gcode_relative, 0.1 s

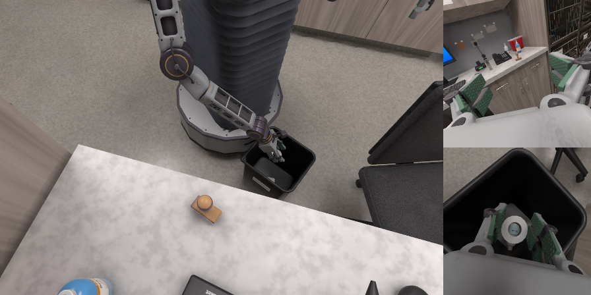R 469 -11 354, 34 41 -85, 77 -63 0, 50. L 474 120 1070, 26 -96 -7, -96 -26 -3, 112. Camera 787 -483 1458, -38 21 -90, 48 88 0

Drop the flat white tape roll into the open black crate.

T1 G91 G1 X0.0 Y0.0 Z0.0 A0.0 B0.0 C0.0 S76.0
